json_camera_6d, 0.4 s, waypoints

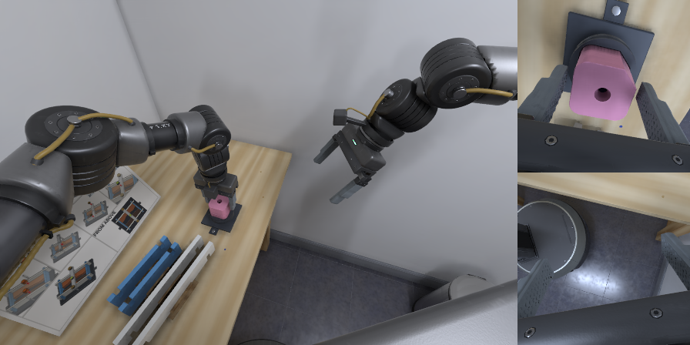R 159 12 560, -50 62 61, -14 -75 65, 110. L -117 89 738, 0 66 75, 95 24 -21, 71. Base. Head -14 49. Camera 684, 0 -66 -75
{"right": {"position": [0.159, 0.012, 0.560], "rotation": [-0.856, -0.237, -0.459, -0.142, -0.746, 0.650], "gripper": 0.110}, "left": {"position": [-0.117, 0.089, 0.738], "rotation": [0.314, -0.713, 0.626, 0.949, 0.238, -0.205], "gripper": 0.071}, "base": [0.000, 0.000, 0.000], "head": [-0.251, 0.852]}

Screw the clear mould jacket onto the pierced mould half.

{"right": {"position": [0.159, 0.012, 0.560], "rotation": [-0.857, -0.236, -0.459, -0.142, -0.746, 0.650], "gripper": 0.110}, "left": {"position": [-0.115, 0.073, 0.720], "rotation": [0.315, -0.712, 0.627, 0.949, 0.237, -0.207], "gripper": 0.071}, "base": [0.000, 0.000, 0.000], "head": [-0.249, 0.851]}
